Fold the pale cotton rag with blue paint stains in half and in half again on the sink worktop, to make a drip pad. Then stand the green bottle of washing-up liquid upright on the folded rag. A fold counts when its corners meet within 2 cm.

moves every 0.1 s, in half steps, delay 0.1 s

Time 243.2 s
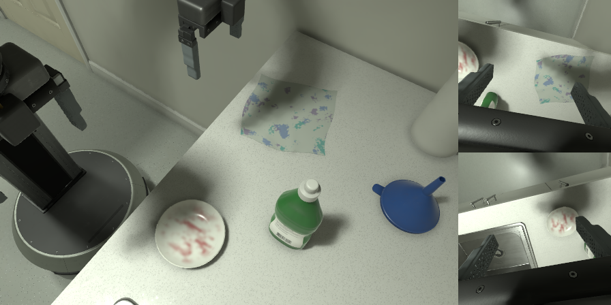C559 R446591301500600500557500582110e385493292 L497606362500600500557500582110e484519420

hold
R500504500 L500504500
R500516500e500516500 L500516500e500516500
R500532500e500532500 L500532500e500532500
R500548500e500546500 L500548500e500546500
R500556500e503552497 L500556500e502554499
R500554500e501552497 L500554500e502552499
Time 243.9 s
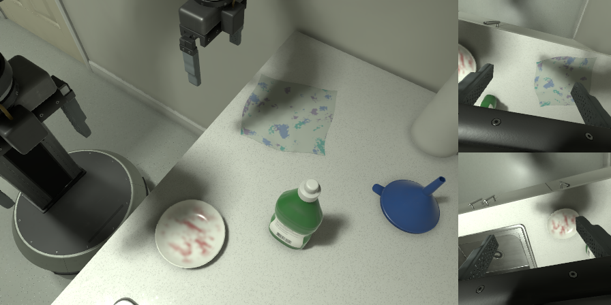C559 R446597301500600500557500582110e386501292 L497612362500600500557500582110e484527420

R500552500e502550499 L500552500e502550499
R500546500e500546500 L500546500e500546500
R498546501e500546500 L498546501e500546500
R498544501e498546501 L498544501e500546500
R500546500e498546501 L500546500e500548500
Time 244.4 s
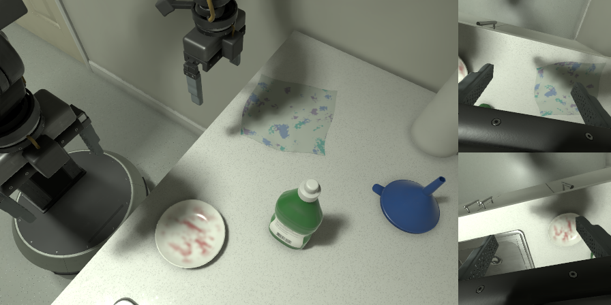C559 R446610301500600500557500582110e386512291 L497625362500600500557500582110e484539420

R500544500e498546501 L500544500e500546500
R500536500e496542501 L500536500e498540501
R500522500e494528502 L500522500e496526501
hold
hold
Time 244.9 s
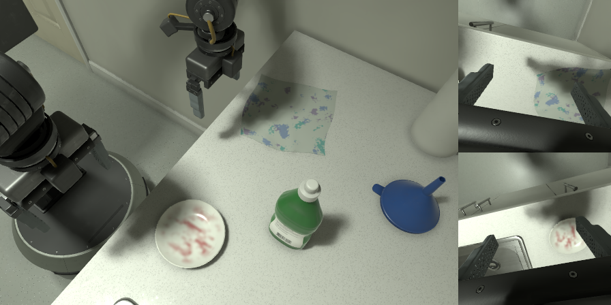C559 R446618301500600500557500582110e385520292 L497633362500600500557500582110e484547420

R498500501
hold
hold
R509506510501502497497 L503502495497510499500
R521510521505506494491 L507504489496522499494
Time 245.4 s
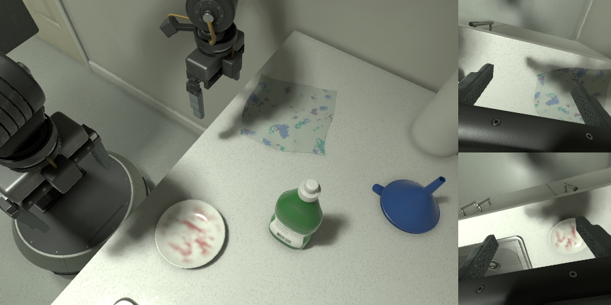C559 R446618301500600500557500582110e386521292 L497633362500600500557500582110e484547420

R538518536508508491500 L515508481493540498500
R552526547511512488492 L522514476489554497490
R564534560514514485500 L528516468486568496500
R571536566516518483492 L532518467484576495494
R574534576517520482500 L532516467484580490500e503506495
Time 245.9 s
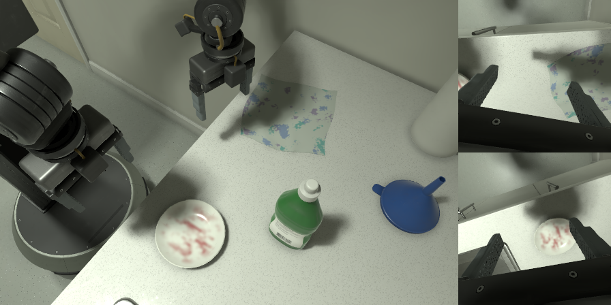C559 R457624312509599508564488576086e393529291 L502636356500600492586504552092e485549419

R572534578522524483491 L532518469485580486494e501504497
R574532584526526482500 L536514468485582484500e506516498
R573530582526528483492 L537516470484580482494e511528501
R576524583529532485500 L540516473485580479500e510526505
R575522586533536486492 L541518477487578477494e510528505
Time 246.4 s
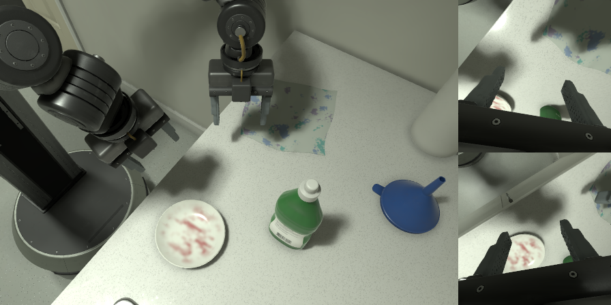C559 R475631331525594522575466557068e403543293 L510640349502598478599495487080e486553419

R575520586538540486500 L543516478488578474500e509526503
R573518582540544488493 L543516478489578472494e509528503
R572518576541546491500 L545516482490578468500
R567516569542548493495 L546518486491576465494e508526506
R563514560542548495500 L549516489493574463500e508526506
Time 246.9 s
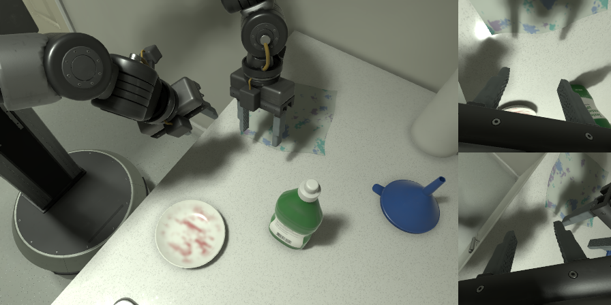C559 R494637352545580539585448510048e410561295 L522644343506594466562470427062e488559419

R555514550542548500495 L550518491495574462493e509532508
R552516538542548502500 L550518493496574459500e508530506
R548518533541548504496 L551518495498572459494e507530508
R545522524542550506500 L552518501501570456500e506526506
R539524517540550508496 L554518504503570455493e506528506
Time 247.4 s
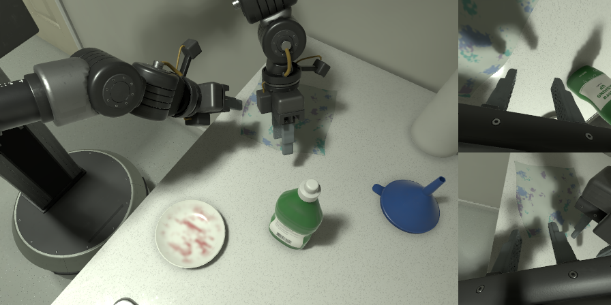C559 R506640361559569543581453464039e414577298 L533648342513590458504458410049e490566420

R535530510539550511500 L555518508504570453500e507530508
R531534505539548511496 L555518510506568452492e505526509
R527540498538548513500 L557520514509566449500e505528509
R522542495536546514500 L555520516512562450495e504524505
R517542495531542513500 L549518516512558452500e504526507
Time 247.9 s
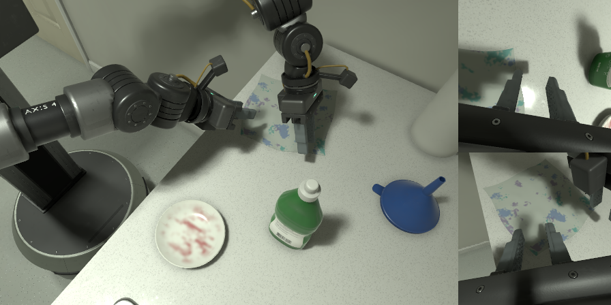C559 R514648363569562538560480423031e415592302 L546653344522586453441474424029e491573422

R513538494527536513496 L543514516512550459500e503522510
R510528493519528509500 L531512513509536468500e504524511
R507518496513520507500 L521508508506524479500e502520508
R503508497507510502500 L512504505503514489500
R500504500503504501500 L504500501501506496497
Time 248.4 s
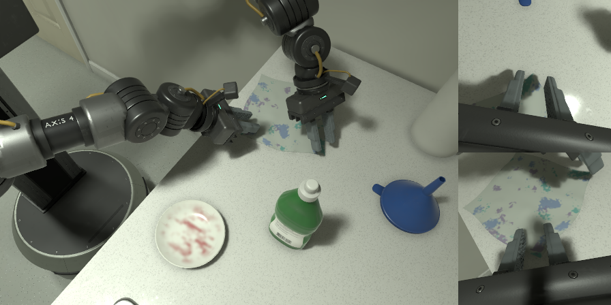C559 R517655362572562531540499408027e415600306 L555656347530582451415499447029e492578423

hold
hold
hold
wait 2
R497504499 L497504499
R495514497 L494516500
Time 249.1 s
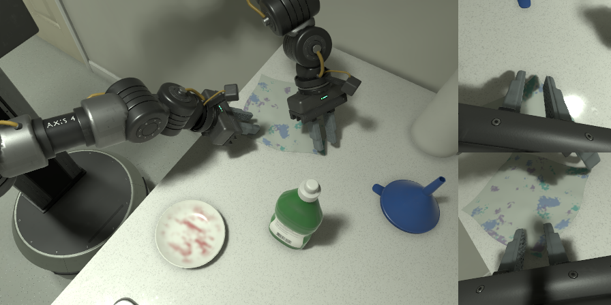C559 R517656362572562531539500408027e415600306 L555656347530582451415500448026e492578424

R492524496 L490526501
R490528495 L490530503
R492524496 L492522500
R497514499 L496514499
R501506502 L497510499
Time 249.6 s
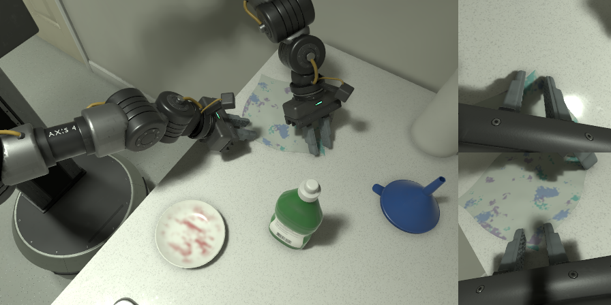C559 R515661361573561531539500408027e414603304 L553661347530582451415500448026e492580424

R503508501
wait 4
R503508501
hold
hold
R502508499
hold
hold
hold
R502508499501500502493 L500510500501500502493
R504510499 L498510501
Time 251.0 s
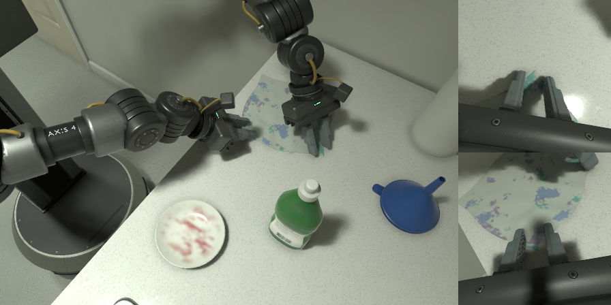C559 R515661361573561531539500408027e414603305 L553661347530581450415500448026e492581424

R505510496499500503490 L496510501503500501490
R507510496 L496510501503500501493
R505508496499500503491 L496510501503500501492
R507508496499500503492 L496510501501500502494
R506510494501500502495 L496510501
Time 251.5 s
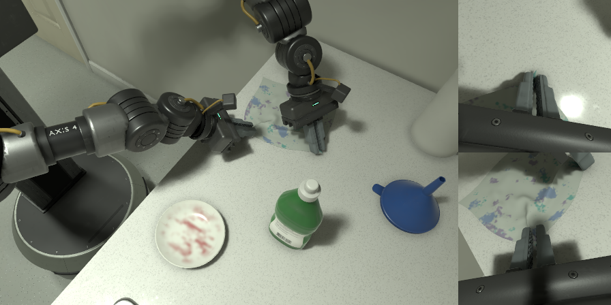C559 R516661360573561531539500408007e415603306 L552661347530582451415500448004e492580425

R506510494 L496510501500500500495
R506508494 L494510502
hold
R505508496 L496510501
hold
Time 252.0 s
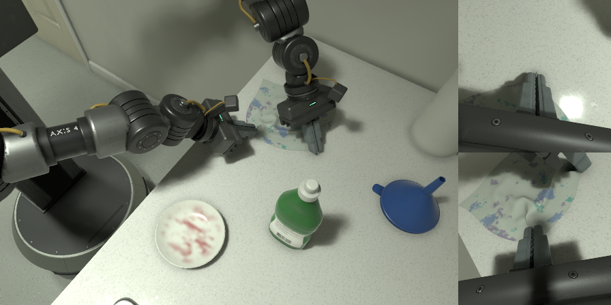C559 R517661360573561532539501408002e415603306 L551661347531581450415500448002e492580426

R505508494 L496510501
hold
R505504494 L498506501
R503490497 L501492502
R502476499498500501500 L501478502
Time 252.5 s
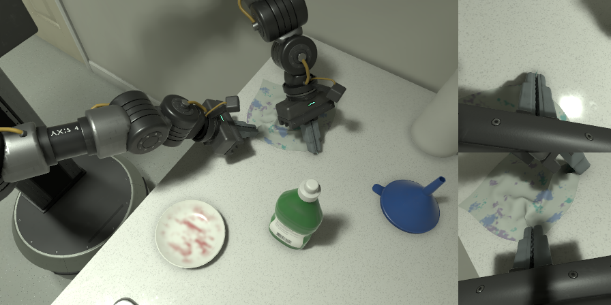C559 R518660359573561531539501408002e415603306 L550661347530582451415500448002e492580426

R501462502 L503464501
R497462503 L500460500
R496472501 L498472501
hold
L502500499
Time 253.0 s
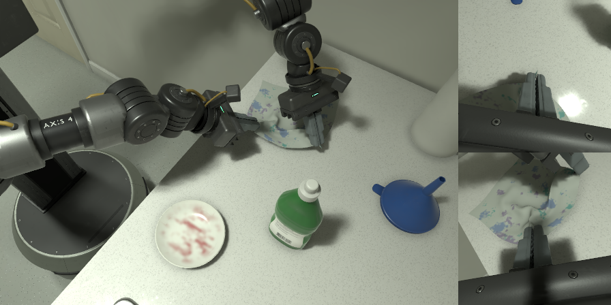C559 R517653359573561531539500408002e415598305 L550654347530582451415500448002e492576427

hold
hold
hold
R491490497503500497500 L487490493500502500500
R481480491505500494500 L477480486500506500500
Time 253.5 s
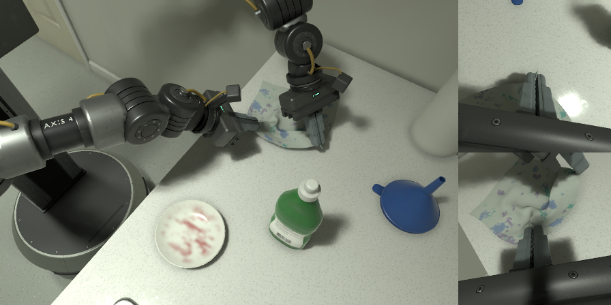C559 R517653359573561531539500408002e415598304 L550654347530582450414500448002e492575427

R466466483505504494500 L463464476500512500500
R452454479502506499500 L450454467500516500500
R445444477500508500500 L438442463500520500500
R440440477499508503500 L434440462498522501500
R440440477501508502500 L432440462498524501500
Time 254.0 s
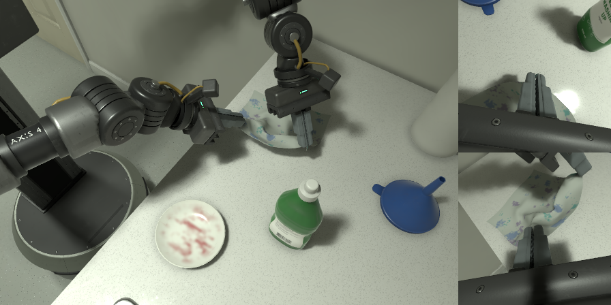C559 R506642355576559528535501406002e411593289 L538643340523581447408500460002e491568428

R440440477501508502500 L433440460498524501500
R442440476500508500500 L431438459498524501500
R442438476498508501500 L431438459497524499500e489456491
R444438475498508501500 L433438460497524499500
R447438477500506500500 L436438463497524499500
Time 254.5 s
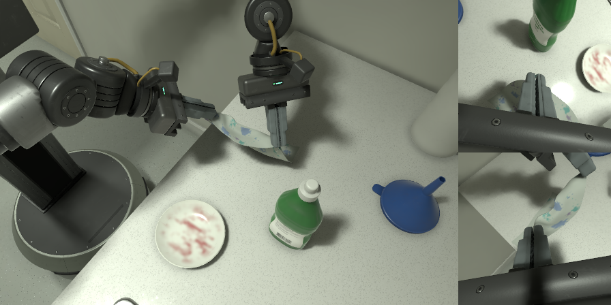C559 R492628349577559523528501404002e407584278 L522629330513580442402500479002e489558427

R452442481500506500500 L444440467498524501500
R461444483500506500500 L452446473498522501500
R466446485500506500500 L459446475498518501500
R471448486500508500500 L462448478498516501500
R476456491 L469454482498512501500
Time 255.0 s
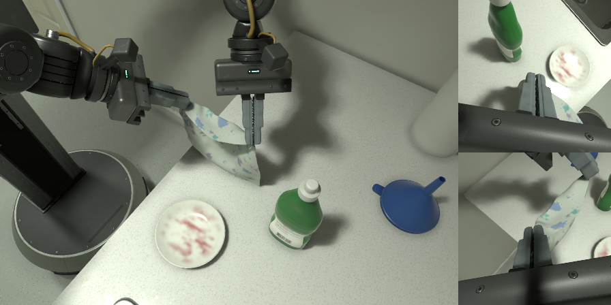C559 R483614345579558520524501403002e403574274 L511615323503579439400500495002e486551425

R481468493498506501500 L477466486500510500500
R491482497 L487480493
L495494497500502500500
L500500500
hold
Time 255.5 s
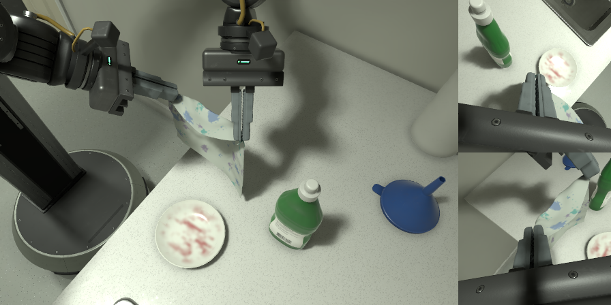C559 R480610344579559517521500402002e403569275 L508610322500579439400500500002e485549424

hold
hold
hold
hold
hold
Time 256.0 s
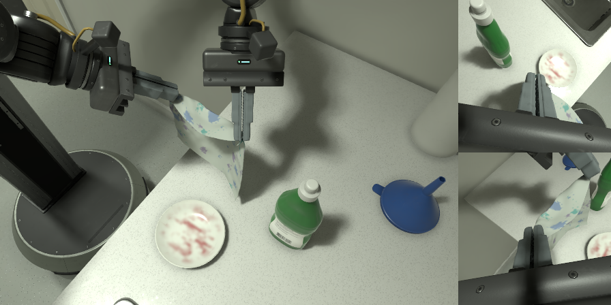C559 R480610344579559517521500402002e403569275 L508610322500579439400500499002e485549424

hold
hold
hold
hold
hold
hold
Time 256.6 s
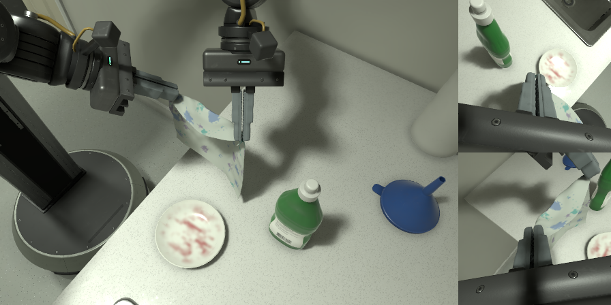C559 R480610344579559517521500402002e403569275 L508610322500579439400500499002e485549424

hold
hold
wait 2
R504506507 L504508507
R509514514 L509516514500502500500
R512526519500498500500 L512526519
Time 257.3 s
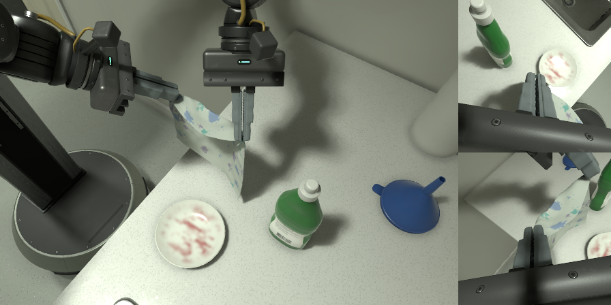C559 R481611345579559517521500402002e404570276 L508611322500579439400500499002e486549425

R514532519 L514532519500504500500
R515538522500498500500 L515536522
R517540526500498500500 L518538526502504499500
R523542533500496500500 L523544533502504499500
R526546538 L526548538502506499500
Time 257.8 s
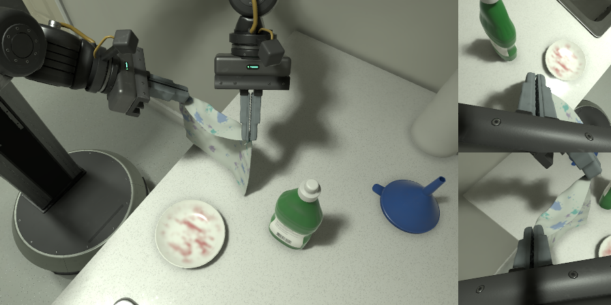C559 R485619350579559518523500403002e407577280 L512619328499579439400500502002e488554428

R529550541500496500500 L530552543502506499500
R528552544500496500500 L528552544502506499500
R528550542 L528550544502506499500
R528550544499496498500 L528550542502506499500
R528550542 L529550541502506499500
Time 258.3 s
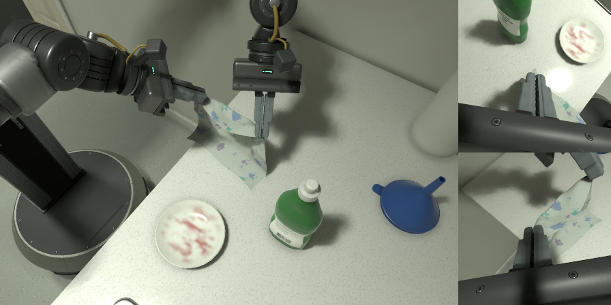C559 R492631360578559521525500403002e412586289 L519632338496580441400500507002e490561433

R528550542502496499500 L529552541
R528550542502496499500 L529550541500504500500
R527548540503494497500 L528550542
R523542535503494497500 L523542535500504500500
R517530526505496496500 L517530526
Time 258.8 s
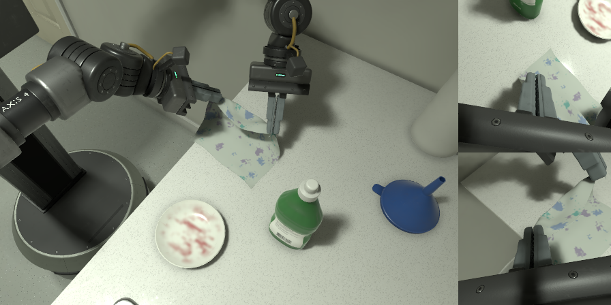C559 R499643370578558524529501404002e414594298 L526644348494581441401500510002e491568437

R509516514 L509516514
hold
hold
hold
hold
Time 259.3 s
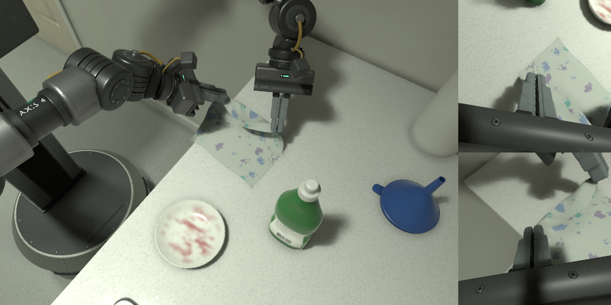C559 R500646373578557526530502405002e414596299 L527647350494581441401500511002e491570438

R490500488 L492500488e499490490
R480502477 L480502475500502500500e500494481
R469502461500502500500 L466502458502504499500
R462504453 L457504448500504500500
R459508450500504500500 L456506447500504500500
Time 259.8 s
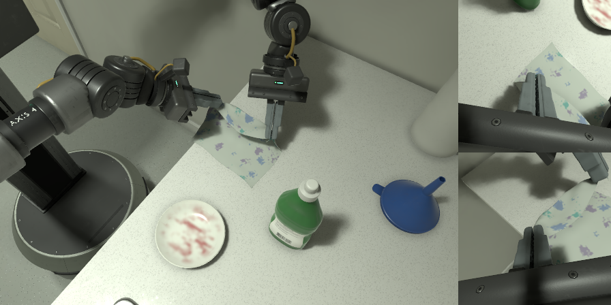C559 R496647367578557525530502404002e412597292 L522648344493581442401500513002e491569433

R462514453e480498450 L457512450500504500500
R467520460499504503500e483502459 L464518457500504500500
R470524463499504503500 L467524460
R473528467 L470526463500504500500
R475530468500504500500 L470528465
